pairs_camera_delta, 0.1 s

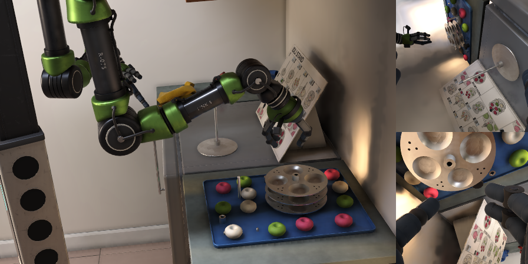R 237 23 1447, 17 68 71, -95 -8 30, 48, tips 0 -33 146, 12 32 147, -12 32 147. L -196 -138 1876, 60 60 -54, 15 58 80, 126, tips 0 75 145, 12 -74 147, -12 -74 147. Base. Camera 1704, -7 -90 -42

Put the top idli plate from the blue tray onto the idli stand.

R: position x=+0 y=+0 z=+0 rotation rx=+0.0 ry=+0.0 rz=-0.1 grip=+1 thumb thumb_x=+0 thumb_y=-1 thumb_z=+0 index index_x=+0 index_y=+0 index_z=+0 middle middle_x=+0 middle_y=+0 middle_z=+0 | L: position x=+0 y=+0 z=+0 rotation rx=+0.0 ry=+0.0 rz=-0.1 | base forward=+4 left=+2 turn_left=+0.2
